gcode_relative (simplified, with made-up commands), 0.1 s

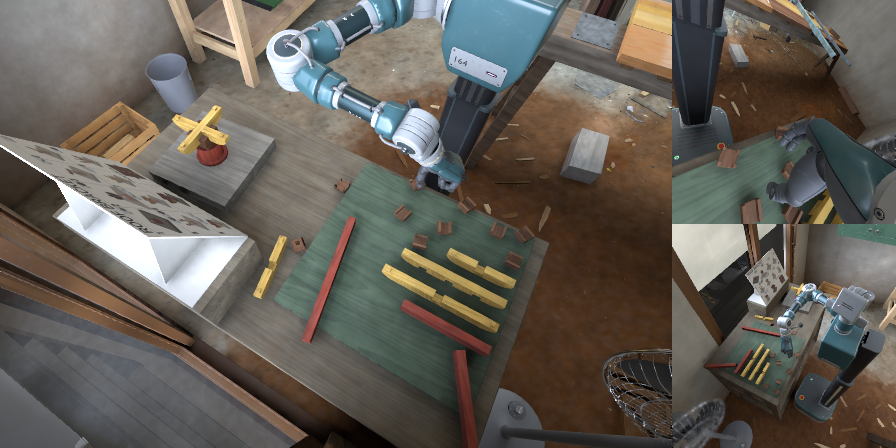R 310 70 966, 6 -5 -100, -66 75 -8, 56, tips 15 11 124, 24 82 125, 6 82 125, -10 40 66, -21 39 59. Base. Camera 862 174 1707, -38 -28 -88, -59 81 0

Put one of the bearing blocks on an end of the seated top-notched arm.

G91 G1 X-12.4 Y19.8 Z-7.4 A0.0 B-0.3 C6.5 S55.8
